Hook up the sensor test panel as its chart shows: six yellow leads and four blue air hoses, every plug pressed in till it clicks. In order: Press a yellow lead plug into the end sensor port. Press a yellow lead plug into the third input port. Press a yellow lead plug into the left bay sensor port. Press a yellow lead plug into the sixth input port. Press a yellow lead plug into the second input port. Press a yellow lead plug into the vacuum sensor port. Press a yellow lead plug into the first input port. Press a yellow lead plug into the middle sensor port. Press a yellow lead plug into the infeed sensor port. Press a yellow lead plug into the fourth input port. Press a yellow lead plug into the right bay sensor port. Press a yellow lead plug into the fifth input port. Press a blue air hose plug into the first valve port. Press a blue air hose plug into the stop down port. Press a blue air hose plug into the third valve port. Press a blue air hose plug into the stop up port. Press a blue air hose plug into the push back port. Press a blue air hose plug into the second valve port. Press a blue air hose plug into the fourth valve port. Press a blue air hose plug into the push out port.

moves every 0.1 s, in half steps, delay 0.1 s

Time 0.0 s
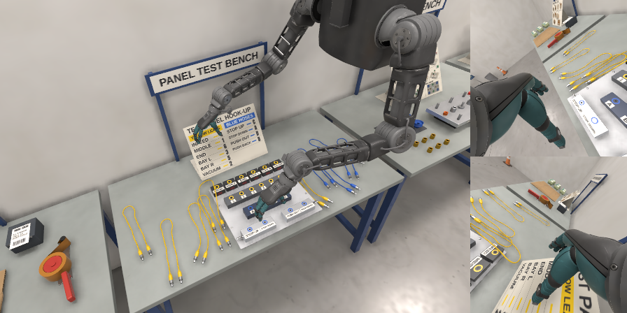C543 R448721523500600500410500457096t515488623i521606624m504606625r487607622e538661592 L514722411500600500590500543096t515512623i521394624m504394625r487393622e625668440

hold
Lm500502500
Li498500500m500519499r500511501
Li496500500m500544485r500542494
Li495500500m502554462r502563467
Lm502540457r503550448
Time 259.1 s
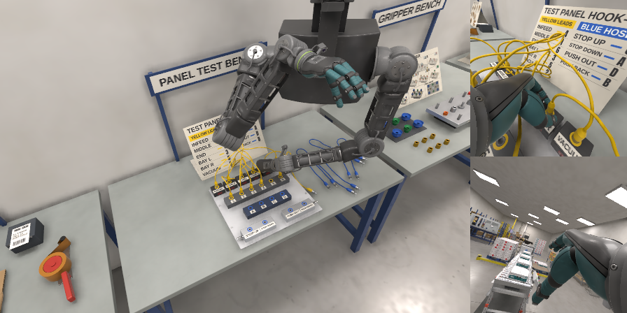C543 R560597396546565439512428432096t515488623i521606624m504606625r487607622e481658445 L516766512508577563600496492015t515474624i515432625m506457573r490460570e622702471

L504444459492496501500m500499501
L511430457486490501500r500500498
L520426465477486502500r500500498
L528430474470482501500r500500498
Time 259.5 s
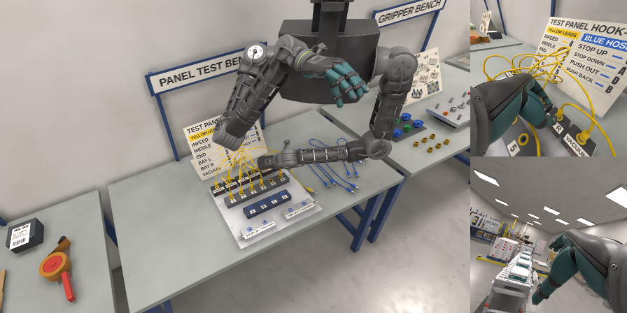C543 R560597396546565439511428432096t515488623i521606624m504606625r487607622e481658445 L518751502504583555600497499015t515474624i515432625m506456574r490460568e630702467

L536440481469480499500
L541452483470480498500
L546466481469480496500
L548476481467480495500
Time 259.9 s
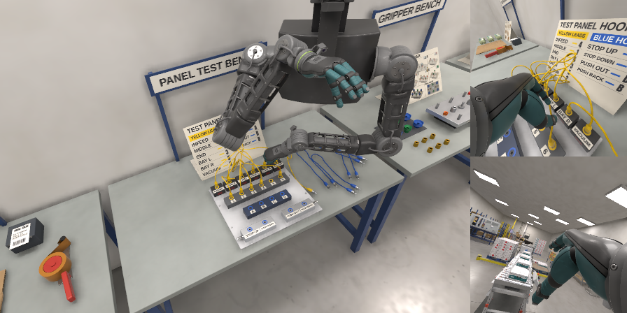C543 R560597396546565439512428432096t515488623i521606624m504606625r487607622e481658445 L525741498498593537599497513015t515474624i515432625m506456574r490460566e639702471

L550484482468480494500
L550488482468478494500
L549494484468478491500
L549502484470480489500
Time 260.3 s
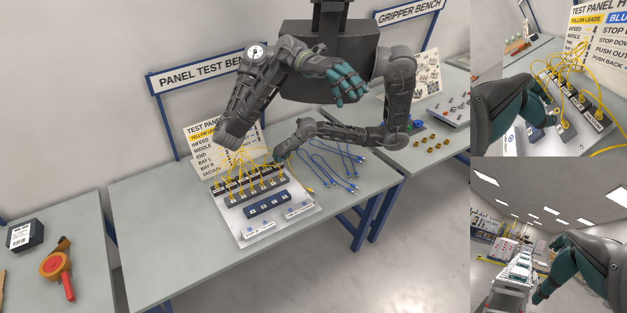C543 R560597396546565439512428432096t515488623i521606624m504606625r487607622e481658445 L536738493498599514596498529015t515474624i515432625m506456574r490460566e649701478

L547508483468480488500
L547514483469480486500
L546518484469480486500
L546522484471480485500
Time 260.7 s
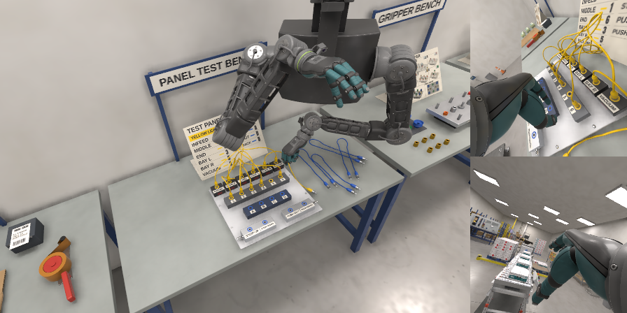C543 R560597396546565439512428432096t515488623i521606624m504606625r487607622e481658445 L547739488506600492590498544015t515474624i515432625m506456574r490460566e655699485

L543524484472480483500
L540528482472480483500e497500516
L537534482473478482500e491502513
L536542481475478480500
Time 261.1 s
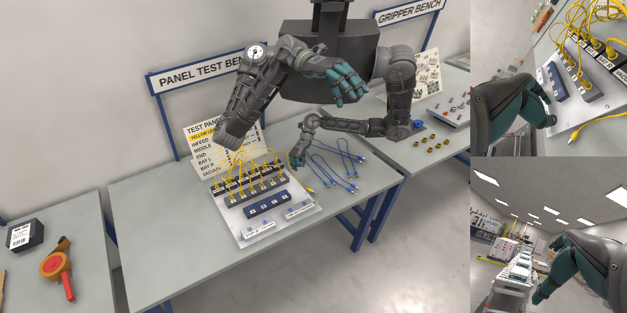C543 R560597396546565439512428432096t515488623i521606624m504606625r487607622e481658445 L557746482522593472580499560015t515474624i515432625m506456574r490460566e656699490

L534550485475478480500
L533558489475480480500
L529564491477480477500
L523570488479480479500
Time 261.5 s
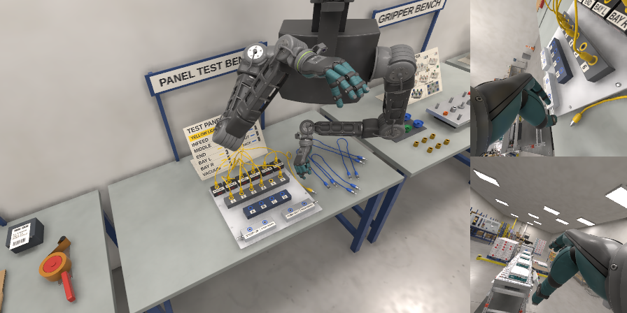C543 R560597396546565439512428432096t515488623i521606624m504606625r487607622e481658445 L565757479541582461570500572015t515474624i515432625m506456574r490460566e650699495

L520568489483484483500
L522560490489490488500
L515538495
L506518500
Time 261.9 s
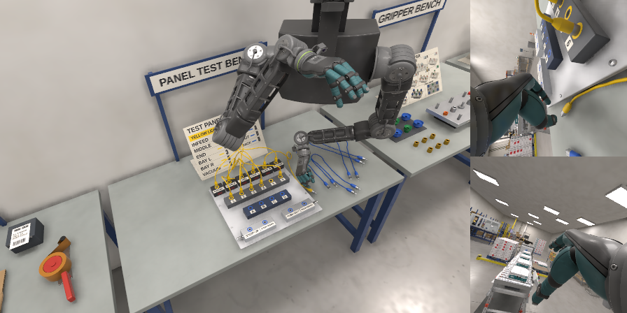C543 R560597396546565439512428432096t515488623i521606624m504606625r487607622e481658445 L570769477552574457563500577015t515474624i515432625m506456574r490460566e644700497

L500506500
hold
hold
hold
L503516503500502500500e497502492
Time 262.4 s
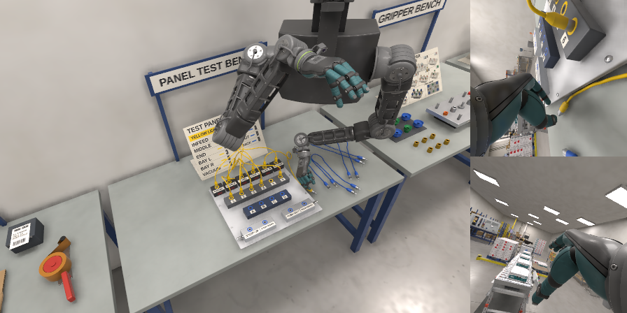C543 R560597396546565439512428432096t515488623i521606624m504606625r487607622e481658445 L570770477552574457564500577015t515474624i515432625m506456574r490460566e644700497

L508532507500506500500
L506534505
L505528504
L503516505
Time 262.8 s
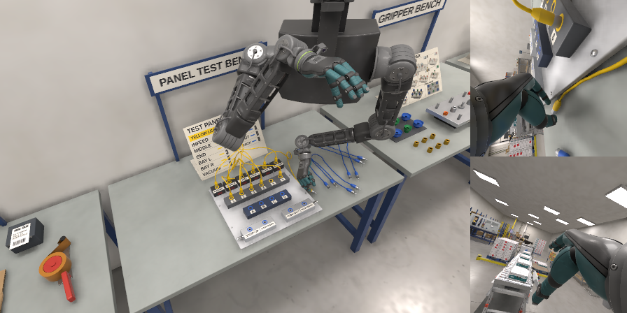C543 R560597396546565439511428432096t515488623i521606624m504606625r487607622e481658445 L571775478551574456566500576015t515474624i515432625m506456574r490460566e643701496

L506508508
L509508511
L509508508
L505504504
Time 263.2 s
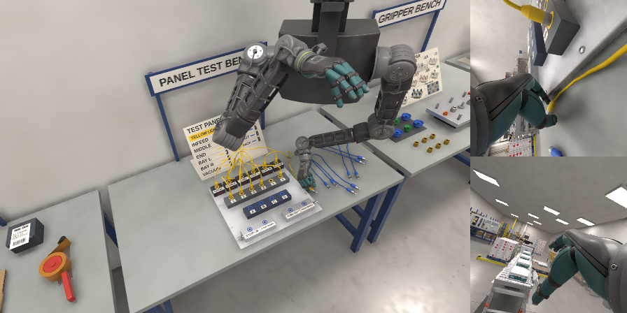C543 R560597396546565439512428432096t515488623i521606624m504606625r487607622e481658445 L572778480550574456566500576015t515474624i515432625m506456574r490460566e643700496

hold
Lt500497500i500503500r500500499
Lt501495499i501506499m500500497r500500497
Lt501496499i501505499
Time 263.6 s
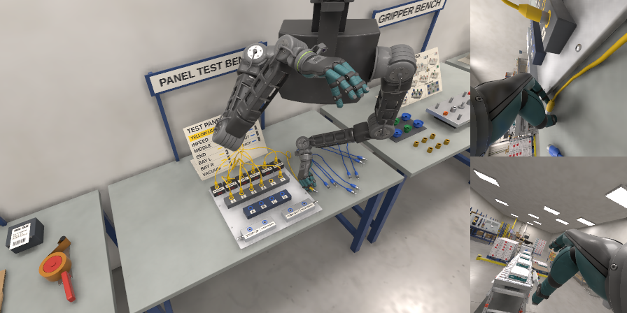C543 R560597396546565439512428432096t515488623i521606624m504606625r487607622e481658445 L573778480550574456566500576013t515472624i515433625m506456574r490460566e643700496

Lm500500497r500500497
Lm500500497r500500497
Li500501500r500499498
Lt500497500i500503499m500500498r500499498
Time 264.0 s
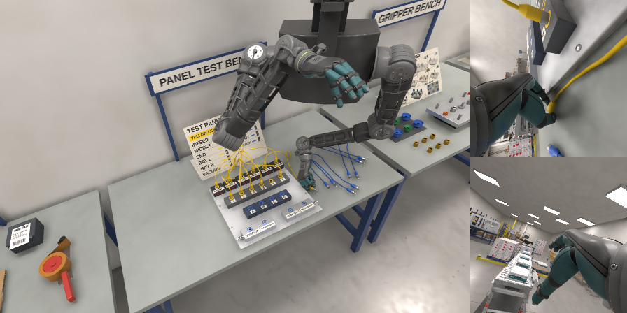C543 R560597396546565439512428432096t515488623i521606624m504606625r487607622e481658445 L573778480550574456566500576008t515469623i516436625m507456569r490460562e643700496

Lt500496500i500505499m500500497r500499498
Lr500499497
Lt500496499i500504499m500500497
Lm500499498r500499498
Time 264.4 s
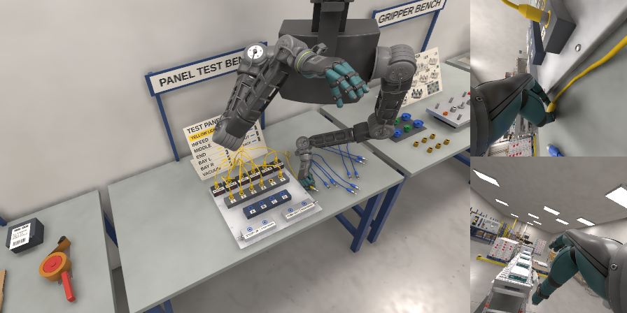C543 R560597396546565439512428432096t515488623i521606624m504606625r487607622e481658445 L573779480550574456566500576004t515467623i516439624m507456566r490458559e643700496

Lt501496499m500499498
hold
Lr500500499
hold
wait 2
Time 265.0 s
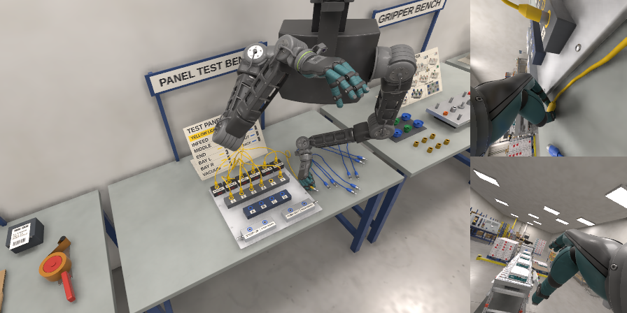C543 R560597396546565439512428432096t515488623i521606624m504606625r487607622e481658445 L573779480550574456566500576004t515466623i516440624m507455564r490458557e643700496

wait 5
Lt501492498i501508498
Lt501489497i502511497
Lm500500499
Lt501489496i502512496r500499499
Lt501488496
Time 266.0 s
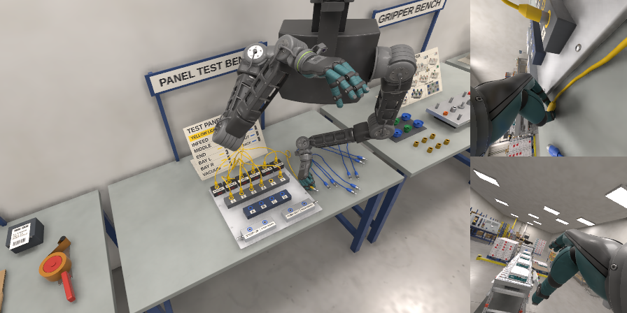C543 R560597396546565439512428432096t515488623i521606624m504606625r487607622e481658445 L573778480550574456566500576002t515465623i516440624m507455564r490458557e643700496

hold
hold
L499478502
L495452503500502500500
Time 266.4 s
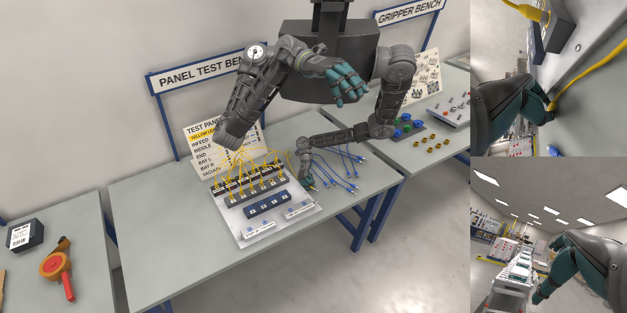C543 R560597396546565439512428432096t515488623i521606624m504606625r487607622e481658445 L573779480550574456566500576002t515465623i516441624m507455563r490457556e643700496

L485430505503508503500
L475416505506512505500
L465406504512518511500e530496484
L462406504515522516500t502485495i503515494e534496476
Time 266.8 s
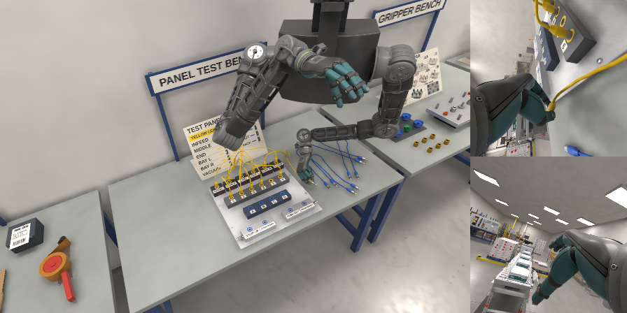C543 R560597396546565439511428432096t515488623i521606624m504606625r487607622e481658445 L569765481546577456569500572002t515465623i516441624m507455563r490457556e648699496

L465416501518522519500t502482494i503518493e534496476
L468428504524522518500t503479492i504521491e530496478
L467438501525520520500t503476490i504524489
L467446501528518519500t503478491i499523490
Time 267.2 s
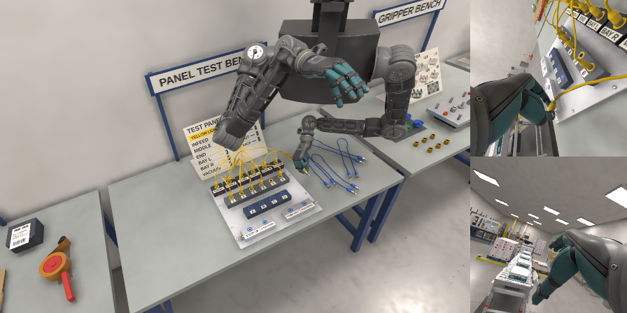C543 R560597396546565439512428432096t515488623i521606624m504606625r487607622e481658445 L561747482529588462580500560001t515464623i521441624m507455563r490457556e655699492

L466456502530516518500t507483493i494518491m500500499
L466464502530514518500t510491497i499512495
L467472501530514518500i501511496
L466476502531514516500t506488496i502510497
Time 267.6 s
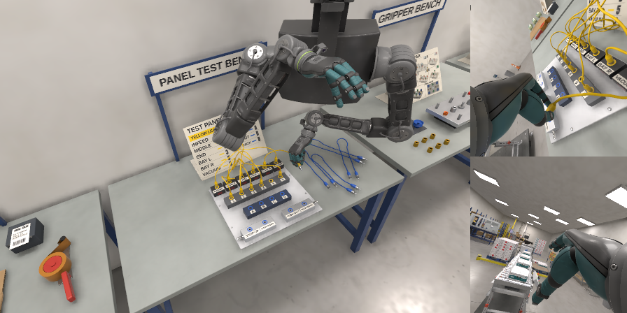C543 R560597396546565439511428432096t515488623i521606624m504606625r487607622e481658445 L553737483512597479587500549002t514465623i516442624m507455562r490457556e658698488

L462480501532514518500t501487496
L460484500534512516500
L463490500534512513500t500485495i502514495e488504463
L462494501534512513500t500487496i501513495
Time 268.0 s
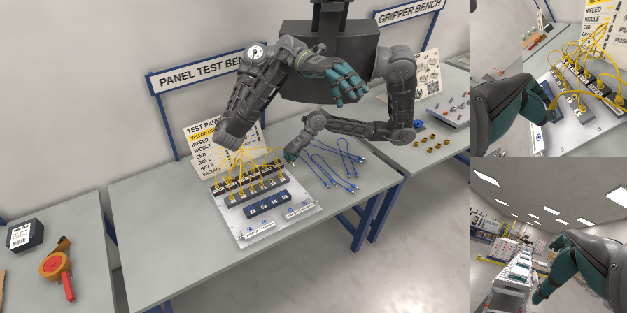C543 R560597396546565439511428432096t515488623i521606624m504606625r487607622e481658445 L545733484499600502592500540002t517465623i516441625m507455562r490457556e657699482

L462498501535510515500t501486496i502515495
L465502501536510513500t501483494i503518493
L465508501535510512500t502479492i504521491
L463512500535510512500t502476490i504523489
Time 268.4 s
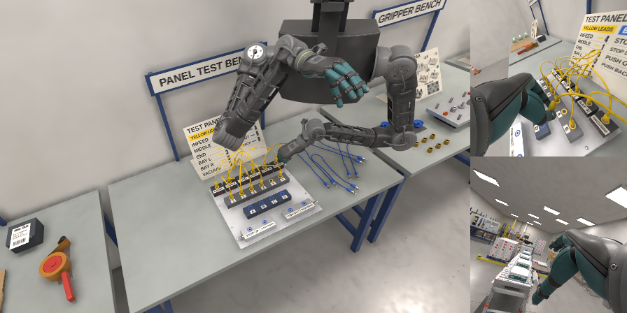C543 R560597396546565439511428432096t515488623i521606624m504606625r487607622e481658445 L535732486490595531595500531002t516465624i516441625m507455562r490457556e653700473

L465516501536510510500t503473488i505526487
L467522501536510510500t504470486i503529485
L469530499536510510500t506471486
L472538499537508509500
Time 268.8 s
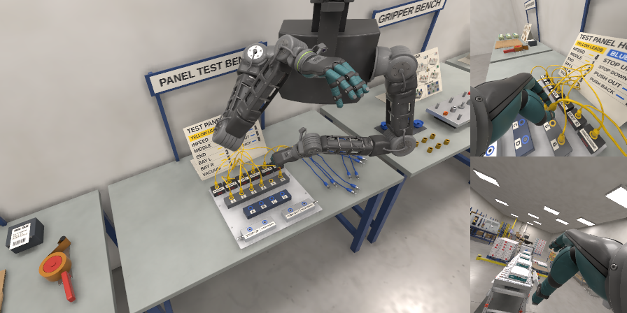C543 R560597396546565439511428432096t515488623i521606624m504606625r487607622e481658445 L528736487487583555597500524001t513464623i517442624m507455562r490457556e648700465

L477546499537508509500t508471486
L484552500534508506500
L487566499523504504500
L492576501
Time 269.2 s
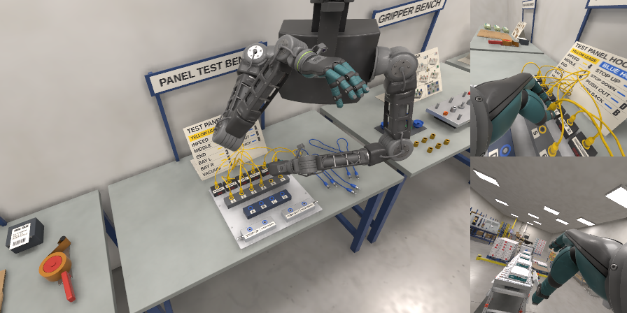C543 R560597396546565439511428432096t515488623i521606624m504606625r487607622e481658445 L523746487487565575598500518001t515464623i517441625m507455562r490457556e641700461

L497572503
L499556502500500500500
L498534499
L498514499
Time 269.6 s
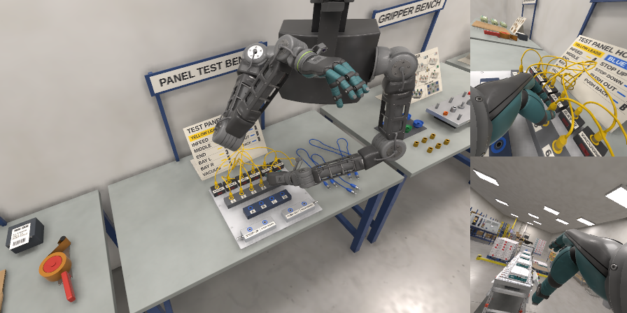C543 R560597396546565439512428432096t515488623i521606624m504606625r487607622e481658445 L522760487486563576598500518001t515464623i517441625m507455562r490457556e637701463

Lt506474488i504526487
Lt505482493i502519492r500500499
Lt505488496i501512496m500499500
hold
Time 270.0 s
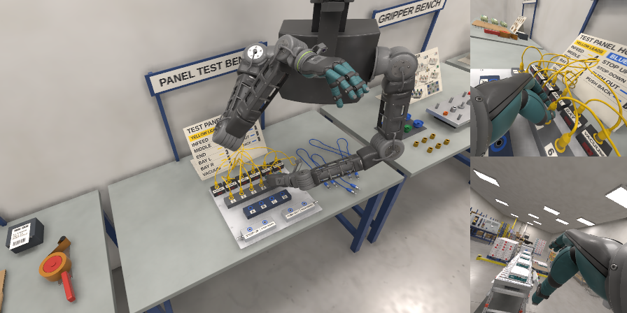C543 R560597396546565439512428432096t515488623i521606624m504606625r487607622e481658445 L522761487486564576598500518001t516465624i516441624m507455562r490457556e636701463

Lt502487496
Lr500500501
hold
hold
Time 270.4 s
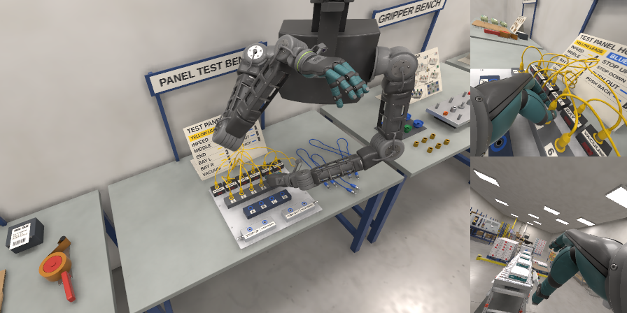C543 R560597396546565439512428432096t515488623i521606624m504606625r487607622e481658445 L522761487486564576598500518002t518465624i516441625m507454562r490457555e637701463

hold
hold
L500502500502500501500
L502506501503500508500t500487495i502513495
L503510500505500515500
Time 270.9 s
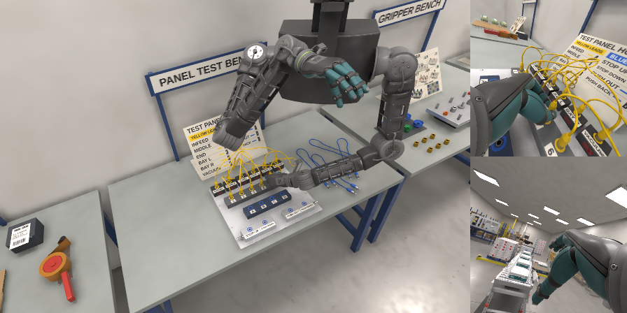C543 R560597396546565439512428432096t515488623i521606624m504606625r487607622e481658445 L522761487486563576598500518002t518465624i516441625m507454562r490457556e636701463

L503510500504500511500
L500510500
L499510502t501487496
L500512500
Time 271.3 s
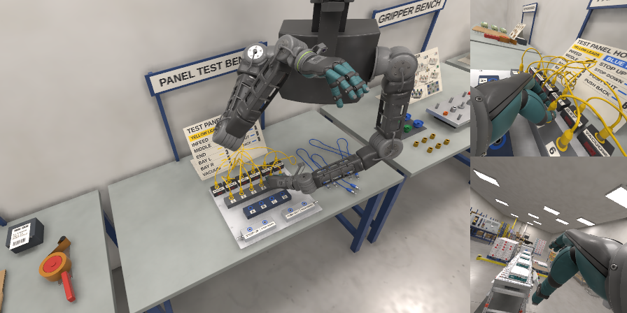C543 R560597396546565439512428432096t515488623i521606624m504606625r487607622e481658445 L522763487482560578598507518003t516465624i516441625m507454562r490457556e636701466

L500510500
L500506500500500500500t500484494i503516494
Lt500480492i503519492
Lt500477491i504522491
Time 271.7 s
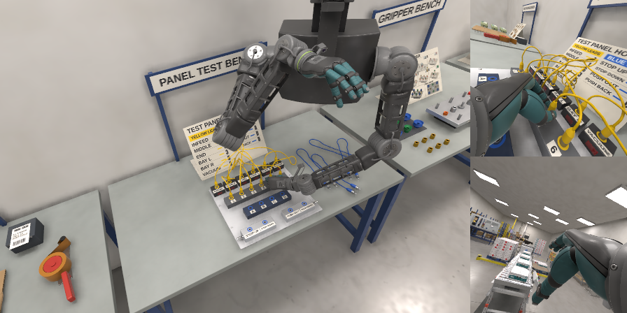C543 R560597396546565439512428432096t515488623i521606624m504606625r487607622e481658445 L522764487482560578598507518002t517465624i516441624m507454562r490457556e635702466

Lt501472488i505527487
L500502500498500499500t502468485i507531484
L500504500t502468484i506531483
L502504501497500500500
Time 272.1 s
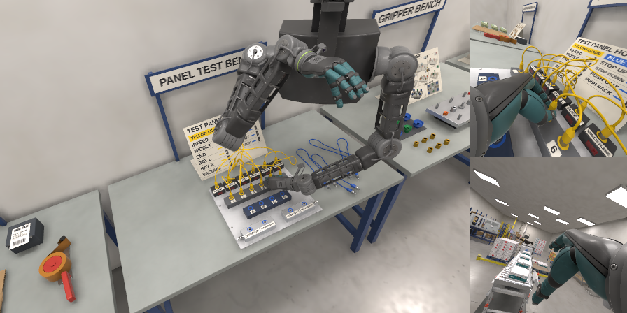C543 R560597396546565439512428432096t515488623i521606624m504606625r487607622e481658445 L522764487482560578598507518002t517465624i516442625m507454562r490457556e635702466

L504506501497500503500
L504510501496500505500
L506514500498500506500
L510518498498500509500t500469485
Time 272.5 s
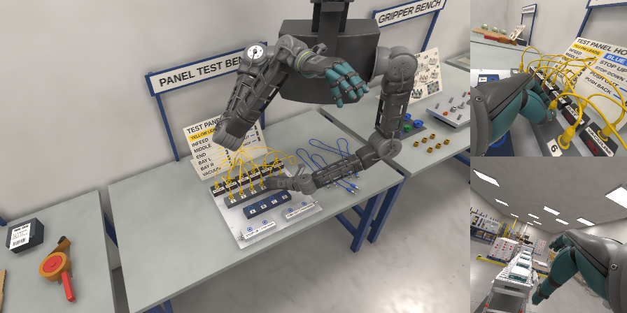C543 R560597396546565439512428432096t515488623i521606624m504606625r487607622e481658445 L522765487481561576598509518001t518464623i516441625m507454562r490457556e636702467

L514522499496500510500
L511528502
L509526502499500502500
L510528501t501469484
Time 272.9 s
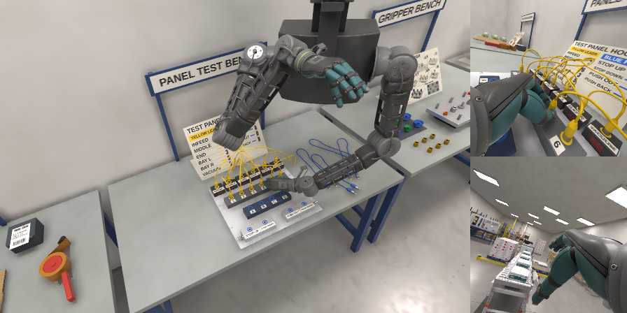C543 R560597396546565439512428432096t515488623i521606624m504606625r487607622e481658446 L523766487476561576597516518001t519464623i517441625m507454562r490457556e636702469

L510524504
L503512505498500490500
L496504507500500484500
L495504506501500487500
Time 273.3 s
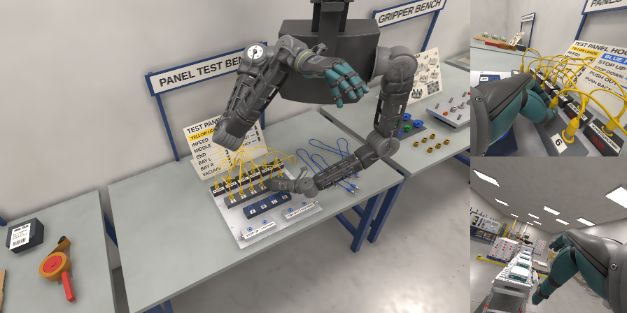C543 R560597396546565439512428432096t515488623i521606624m504606625r487607622e481658446 L523767487478561576598513518000t522462623i516440625m507454562r490457556e635702468

hold
hold
L499500502500500500500
hold
